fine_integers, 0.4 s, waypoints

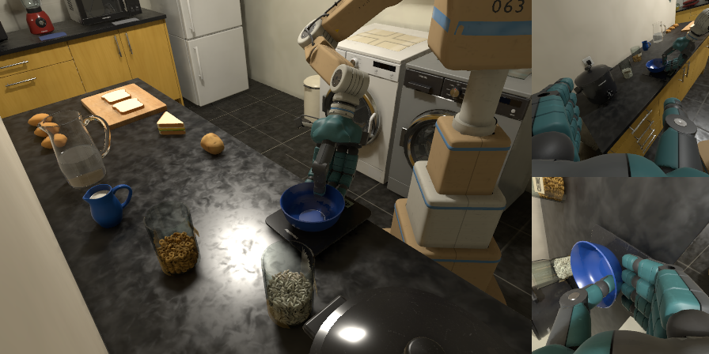R 416 -501 976, 55 -24 -80, -74 30 -60, 7, tips 0 -19 180, 43 13 183, 14 13 183, -14 13 183, -43 13 183. L 663 6 1215, 15 -94 -30, -95 -5 -30, 156, tips 0 97 180, 43 -93 183, 14 -93 183, -14 -93 183, -43 -93 183. Camera 1139 -523 1538, -80 -13 -59, -11 99 -7
41559,-50087,97618,-14932,22361,-7534,662,0,-1910,17968,4273,1332,18312,1425,1332,18312,-1424,1332,18312,-4273,1332,18312,66294,622,121522,13736,-16254,13369,15640,0,9662,18023,4273,-9340,18342,1424,-9339,18342,-1425,-9340,18342,-4273,-9339,18342

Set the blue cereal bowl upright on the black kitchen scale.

41504,-50043,97669,-14912,22380,-7506,3941,0,-3440,17988,4273,2999,18323,1424,2999,18323,-1424,2999,18323,-4273,2999,18323,66308,666,121536,13735,-16251,13370,15640,0,9662,18023,4273,-9340,18342,1424,-9340,18342,-1424,-9340,18342,-4273,-9340,18342
